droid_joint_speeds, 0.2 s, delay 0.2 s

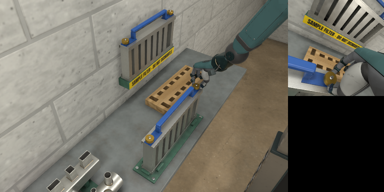R joints 108 30 126 -13 8, -74 -480 197, 8 -3 -100, -41 -91 -1, 8, tips 12 31 123, 21 65 125, 7 44 64. Torso joints 803. Base. Camera 696 -213 844, -61 -42 -67, -58 82 0

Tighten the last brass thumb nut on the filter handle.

[0.04, 0.00, 0.02, 0.03, 0.62, 1.00, 0.006, 0.002, -0.001, 0.000, 0.000, 0.000, 0.000, 0.000, 0.000, 0.000, 0.000, 0.000, 0.00]
